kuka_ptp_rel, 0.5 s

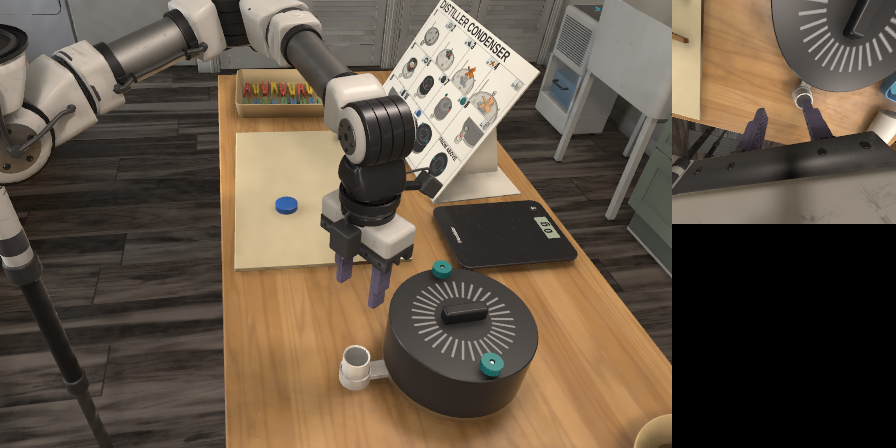R joints -40 103 89 112 77 86 73, 675 -132 132, 0 -1 -100, 58 -81 1, 48. Torso joints 688. Base. Camera 560 -615 632, 12 77 -63, 99 -12 5

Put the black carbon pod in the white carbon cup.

PTP_REL {A1 -17.55, A2 -0.62, A3 -1.85, A4 0.23, A5 0.17, A6 1.79, A7 12.09}
GRIP(45.5)
